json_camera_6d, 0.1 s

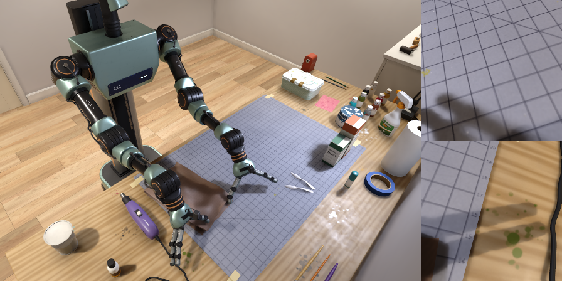R -57 347 921, 36 90 24, -48 40 -78, 126, tips 0 -102 126, 12 102 128, -12 101 129. L 170 212 1086, 37 92 12, -89 39 -23, 126, tips 0 102 126, 12 -102 129, -12 -102 129. Camera 916, 4 -72 -70
{"right": {"position": [-0.057, 0.347, 0.921], "rotation": [0.799, -0.172, -0.576, -0.478, 0.400, -0.782], "gripper": 0.126, "thumb": [0.000, -0.102, 0.126], "index": [0.012, 0.102, 0.128], "middle": [-0.012, 0.101, 0.129]}, "left": {"position": [0.170, 0.212, 1.086], "rotation": [0.254, 0.020, -0.967, -0.892, 0.390, -0.227], "gripper": 0.126, "thumb": [0.000, 0.102, 0.126], "index": [0.012, -0.102, 0.129], "middle": [-0.012, -0.102, 0.129]}}

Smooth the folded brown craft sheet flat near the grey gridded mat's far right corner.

{"right": {"position": [-0.057, 0.348, 0.922], "rotation": [0.801, -0.173, -0.573, -0.477, 0.394, -0.786], "gripper": 0.126, "thumb": [0.000, -0.102, 0.125], "index": [0.012, 0.102, 0.128], "middle": [-0.012, 0.102, 0.128]}, "left": {"position": [0.171, 0.213, 1.088], "rotation": [0.253, 0.021, -0.967, -0.892, 0.392, -0.225], "gripper": 0.126, "thumb": [0.000, 0.103, 0.126], "index": [0.012, -0.103, 0.128], "middle": [-0.012, -0.102, 0.128]}}
